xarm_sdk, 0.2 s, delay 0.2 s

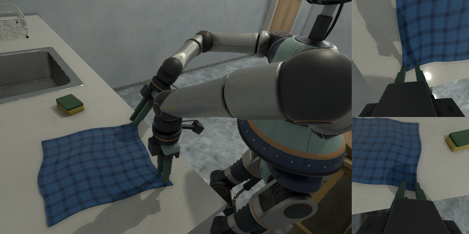R 542 60 938, 48 31 -82, 53 -85 0, 25. L 402 273 935, 0 0 -100, 54 -84 0, 24. Camera 361 680 1431, 5 -81 -59, -99 -13 9
right.set_servo_cartesian([541.8, 60.4, 938.0, -179.8, -35.0, 32.2])
right.set_gripper_position(263)
left.set_servo_cartesian([402.4, 272.8, 934.5, 179.9, 0.2, 32.4])
left.set_gripper_position(260)

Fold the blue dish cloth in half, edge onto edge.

right.set_servo_cartesian([542.0, 59.6, 922.1, -179.8, -35.0, 32.2])
left.set_servo_cartesian([402.0, 272.3, 919.5, 179.8, 0.2, 32.4])
